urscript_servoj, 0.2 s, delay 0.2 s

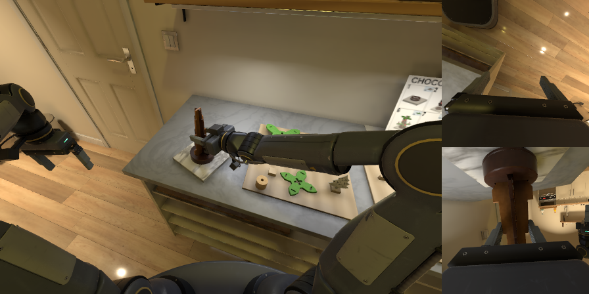R joints -25 21 0 114 130 19 -157, 514 61 988, 63 71 -30, -75 67 0, 52. L joints 4 11 -25 78 -13 82 -27, 400 462 964, 0 0 -100, 0 100 0, 110. Torso joints 369. Base. Camera 53 -1 1385, 70 -2 -71, -3 -100 0
servoj([-0.4280, 0.3745, 0.0070, 1.9885, 2.2757, 0.3255, -2.7346]) # right
rq_move(133) # right
servoj([0.0678, 0.1912, -0.4364, 1.3664, -0.2298, 1.4368, -0.4786]) # left
rq_move(0) # left
set_torso([0.369])
set_base([0.000, 0.000, 0.0000])

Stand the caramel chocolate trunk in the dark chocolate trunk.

servoj([-0.4243, 0.3719, 0.0105, 1.9880, 2.2664, 0.3222, -2.7253]) # right
rq_move(80) # right
